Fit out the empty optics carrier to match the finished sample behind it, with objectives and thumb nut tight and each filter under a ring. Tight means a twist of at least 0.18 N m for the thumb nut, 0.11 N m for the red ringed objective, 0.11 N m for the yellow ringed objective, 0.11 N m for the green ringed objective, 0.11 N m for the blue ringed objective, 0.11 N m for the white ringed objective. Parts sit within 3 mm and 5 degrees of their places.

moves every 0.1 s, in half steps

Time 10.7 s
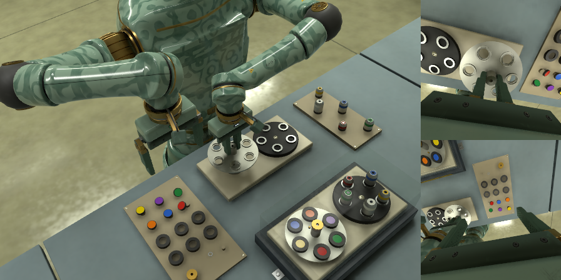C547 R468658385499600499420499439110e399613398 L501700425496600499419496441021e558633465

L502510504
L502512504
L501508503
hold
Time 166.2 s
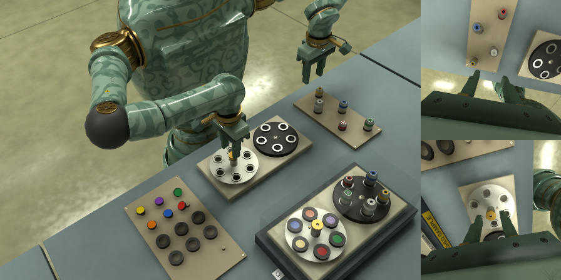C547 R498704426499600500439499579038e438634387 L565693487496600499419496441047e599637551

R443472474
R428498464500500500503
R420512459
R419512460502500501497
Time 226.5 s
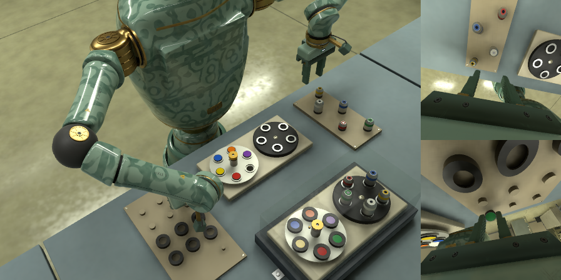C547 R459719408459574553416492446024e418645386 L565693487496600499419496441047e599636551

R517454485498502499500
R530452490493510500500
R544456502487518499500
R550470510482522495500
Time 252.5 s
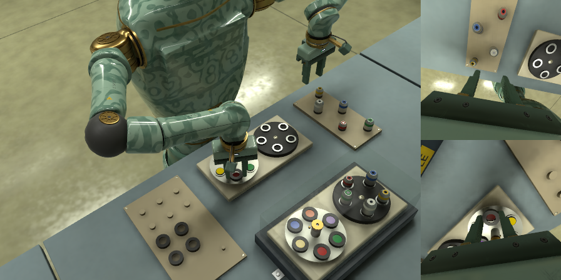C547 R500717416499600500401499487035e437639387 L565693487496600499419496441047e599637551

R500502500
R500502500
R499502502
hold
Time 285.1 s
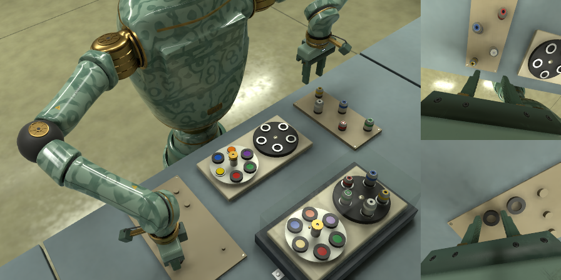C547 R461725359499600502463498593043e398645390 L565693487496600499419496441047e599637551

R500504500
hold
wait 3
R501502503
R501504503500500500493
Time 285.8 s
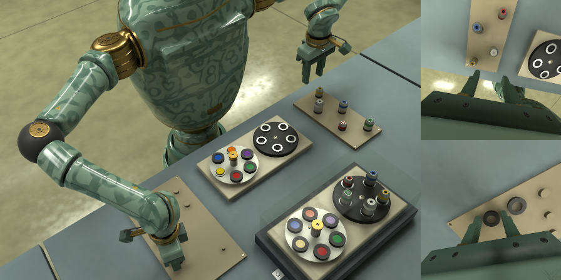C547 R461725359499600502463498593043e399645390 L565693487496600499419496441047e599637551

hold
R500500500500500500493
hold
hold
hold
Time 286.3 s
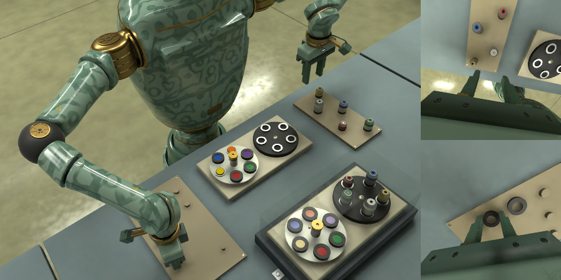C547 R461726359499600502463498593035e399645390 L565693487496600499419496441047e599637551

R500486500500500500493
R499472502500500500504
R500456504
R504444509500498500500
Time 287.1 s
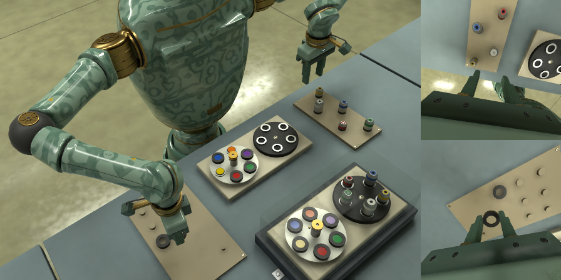C547 R466710369500600501458499591035e396639391 L565693487496600499419496441047e599637551

R539490584502488501500
R539492584502488501500
R539492584500490500500
R540492582500490500500
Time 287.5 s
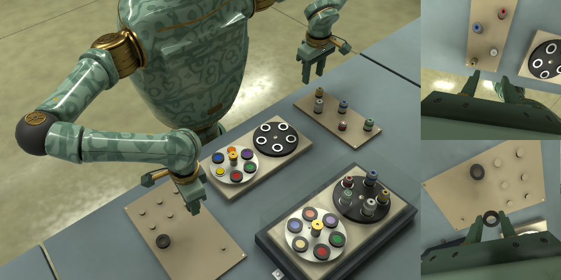C547 R474708388499600500451499587035e401638389 L565693487496600499419496441047e599637551

R541492581501490498500
R539492581501490498500
R538490583501488498500e556488490
R540492582502488501500
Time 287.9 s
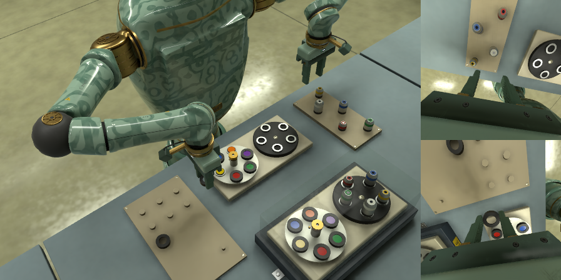C547 R483706405499600500444500583035e412637387 L565693487496600499419496441047e600637551

R537500573502490501500
R530510561
R519524541501496498500
R509536523
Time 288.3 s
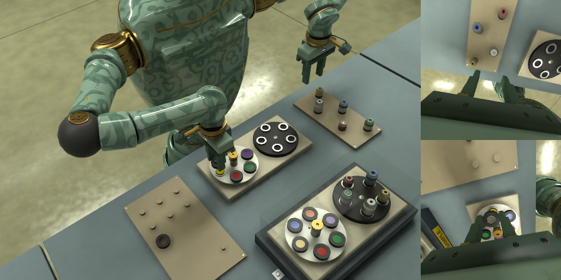C547 R489708418499600500440499580035e425638386 L565693487496600499419496441047e600637551

R504536509
R501530503
R498522499
R498516499
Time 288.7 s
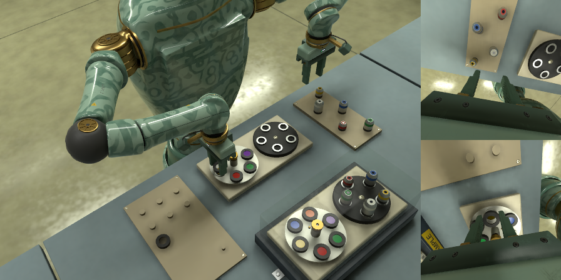C547 R490715420499600501440499580035e427642385 L565693487496600499419496441047e599637551

R500510500
R502506501
hold
hold
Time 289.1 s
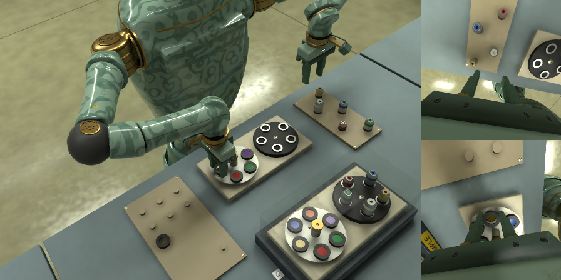C547 R490717420499600501440499580035e427643385 L565693487496600499419496441047e599637551

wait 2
R497502501
hold
R500502500
R500502500
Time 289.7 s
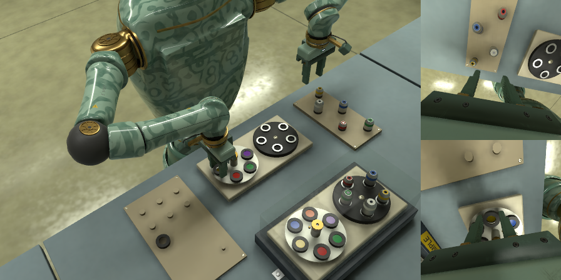C547 R490717420499600501440499580035e427643385 L565693487496600499419496441047e600637551

R500504500
hold
R500502500
hold
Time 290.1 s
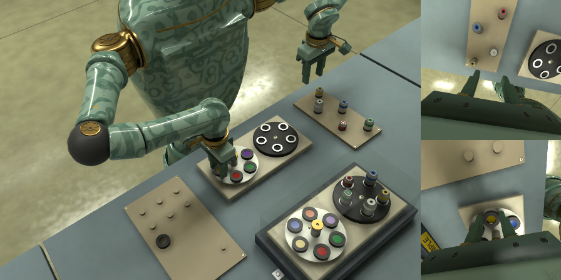C547 R490718419499600501440499580035e427643385 L565693487496600499419496441047e600637551

R499500502
R499500502
hold
R500502500
hold
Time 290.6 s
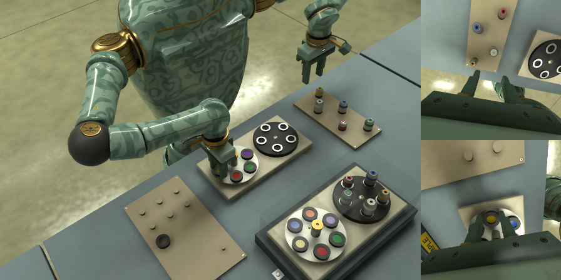C547 R490718419499600501440499580035e427644385 L565693487496600499419496441047e600637551

hold
R499500502
hold
R499502502
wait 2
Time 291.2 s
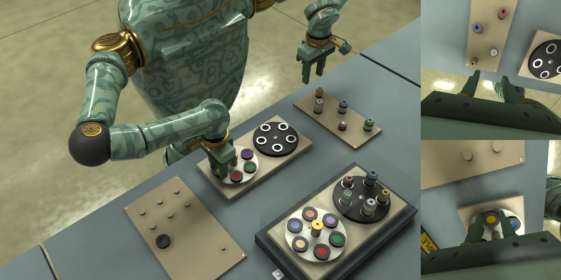C547 R490719420499600501440499580035e427644385 L565693487496600499419496441047e600637551

R500500500
R500502500
hold
R499502502
R499502502
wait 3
R499500502
hold
R499498502
hold
R499496502
hold
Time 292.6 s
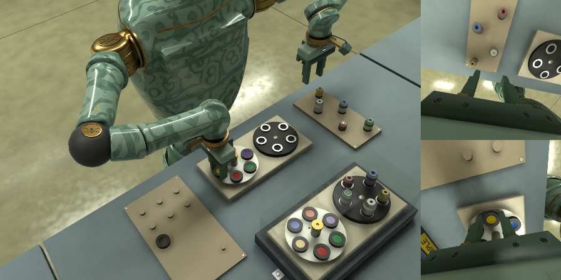C547 R490719420499600501440499580035e427644385 L565693487496600499419496441047e600637551

hold
hold
hold
hold
hold
R499498502
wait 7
R499498502500500500514
R499498502500500500506
hold
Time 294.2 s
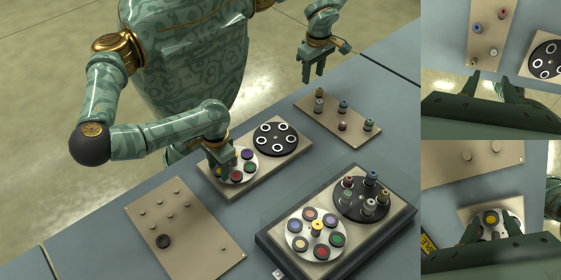C547 R490719420499600501440499580041e427644385 L565693487496600499419496441047e599637551

R500500500
R500498500
R500486500
R500472500500498500500
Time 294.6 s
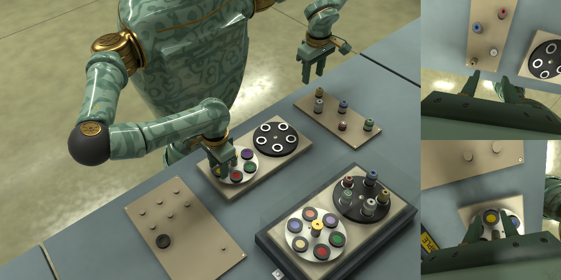C547 R490717420499600501440499580041e427643385 L565693487496600499419496441047e600637551

R498454499
R494444494498498499500
R480448476500492500500
R464462456500486500500
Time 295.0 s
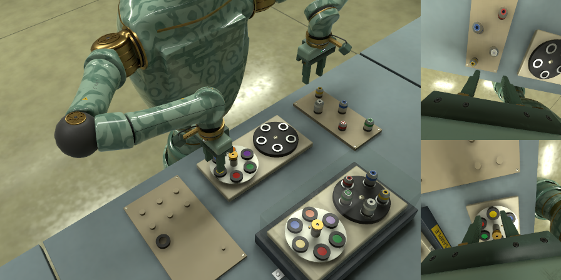C547 R487706416499600500436499577041e422637386 L565693487496600499419496441047e600637551

R453484440500482500500
R447502434500478500500
R446508433500478500500
R446508433499478502504
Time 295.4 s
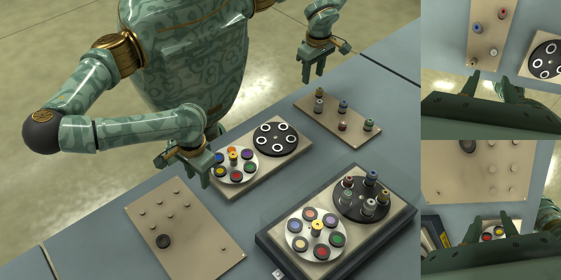C547 R476706402500600501424500566042e405636388 L565693487496600499419496441047e599637551

R445506430499478502500
R445508430500478500500
R445508430500478500500
R446508433499478502500
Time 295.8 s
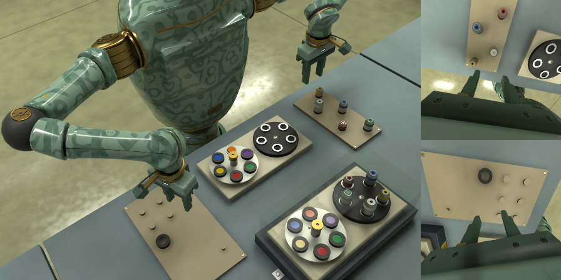C547 R463708387500600501414499552045e392638393 L565693487496600499419496441047e599637551

R446510435499478502500
R451514439499480502503
R462530452499484502500
R474544467497488501500
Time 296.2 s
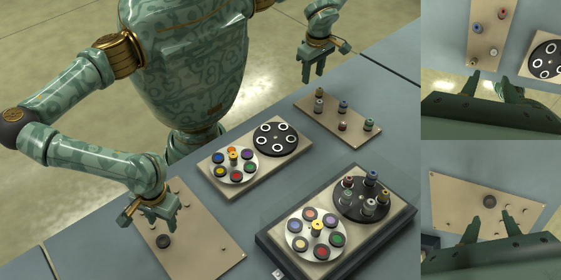C547 R454713375499600501408499540048e386640396 L565693487496600499419496441047e600637551

R487546483498494499496
R496542495
R500534500
R499526502
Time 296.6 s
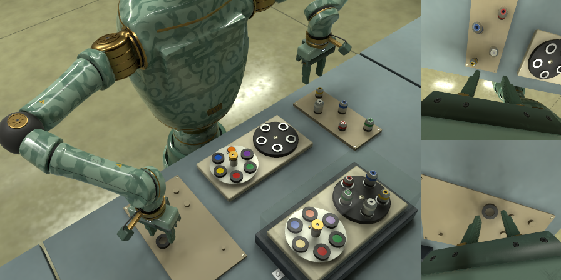C547 R453722374500600501408499538044e387643396 L565693487496600499419496441047e599637551

R499518502e507498497
R500514500
R501508498
R500506500
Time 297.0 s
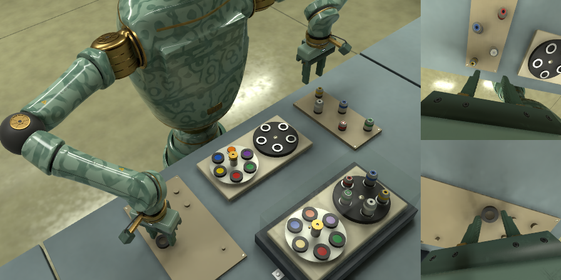C547 R453725373500600501408500538044e388643395 L565693487496600499419496441047e599637551

R500502500
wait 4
R500500500
R500500500500500500493
R500500500
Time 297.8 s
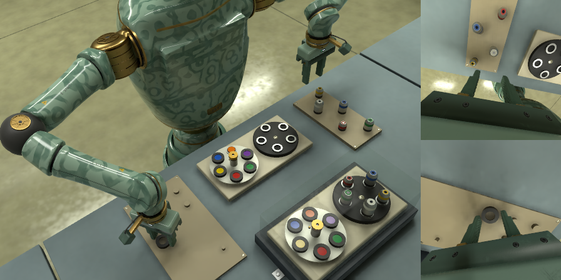C547 R453725373500600500408500538037e388643395 L565693487496600499419496441047e599637551

R500500500500500500493
hold
hold
hold
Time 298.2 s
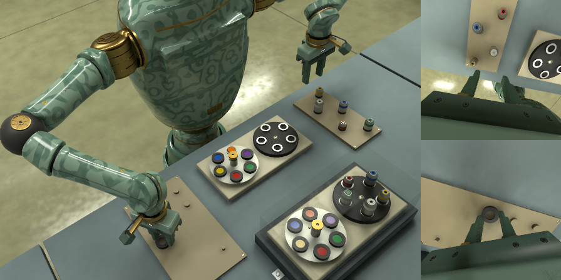C547 R453725373500600501408500538034e388643395 L565693487496600499419496441047e599637551

R499488502500500500493
R499474502
R499456502
R503444507500498500504
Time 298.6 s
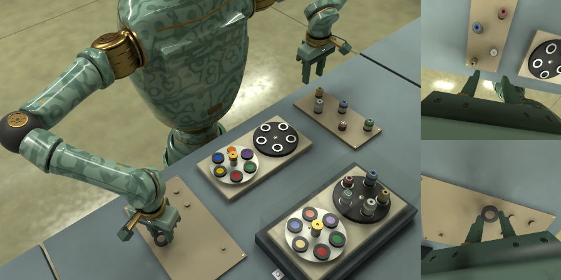C547 R453720373500600500408500538034e386642396 L565693487496600499419496441047e599637551

R514440523499494502500
R528444541501490503500
R541462559502488501500
R547482568500486500500
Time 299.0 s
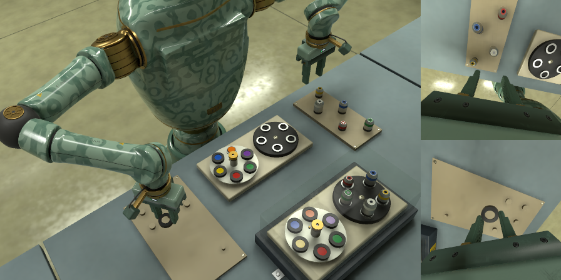C547 R458709381499600500405499532034e388638395 L565693487496600499419496441047e599637551

R549492571500484500500
R548494573501484498500
R548494573501484498500e552484481
R550494574500484500500
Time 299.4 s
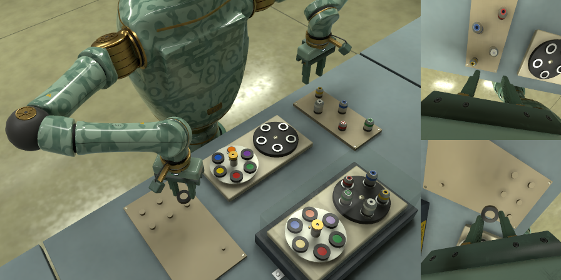C547 R469708397499600499402499521034e397636391 L565693487496600499419496441047e600637551

R550494574502486501500
R548496573503486499500
R548494573501484498500
R550494574501484498500
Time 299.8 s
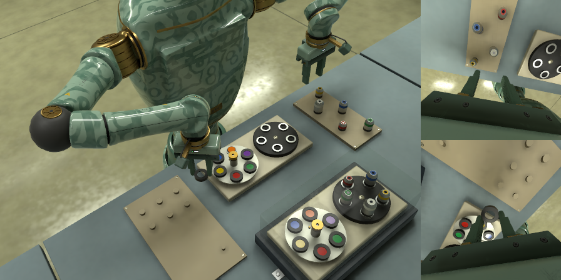C547 R479706413499600499400499509034e413633387 L565693487496600499419496441047e600637551

R550494574500484500500
R552492575500484500500
R551492577501484498500
R548494573501486498500
